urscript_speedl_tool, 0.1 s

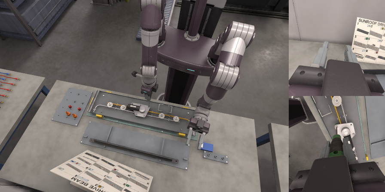R 6 797 469, 0 100 1, -41 1 -91, 31. L 212 796 190, -38 7 -92, -93 0 38, 45. Base. Camera 1015, -2 87 50, 100 2 0

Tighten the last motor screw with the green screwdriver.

speedl(in_tool([0.003, -0.003, 0.004, -0.02, 0.01, -1.97]), a=5) # right
rq_move(255) # right
speedl(in_tool([0.000, 0.000, 0.000, 0.00, 0.00, 0.00]), a=5) # left
rq_move(133) # left
set_base([0.000, 0.000, 0.00])
